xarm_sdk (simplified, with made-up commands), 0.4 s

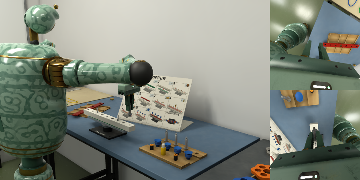R 384 -265 180, 0 -1 -100, -99 -13 0, 11. L 289 342 227, -1 0 -100, 99 17 -1, 26. Base. Camera -521 -1283 586, 66 72 -23, 73 -68 -1
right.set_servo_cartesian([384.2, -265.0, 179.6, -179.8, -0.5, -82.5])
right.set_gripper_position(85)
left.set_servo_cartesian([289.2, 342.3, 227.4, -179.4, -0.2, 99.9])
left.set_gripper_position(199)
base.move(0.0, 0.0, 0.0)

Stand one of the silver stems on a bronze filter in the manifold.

right.set_servo_cartesian([391.1, -232.6, 149.6, -179.7, -0.1, -82.3])
right.set_gripper_position(2)
left.set_servo_cartesian([289.2, 342.2, 227.6, -179.4, -0.1, 99.9])
base.move(0.0, -0.2, 0.0)
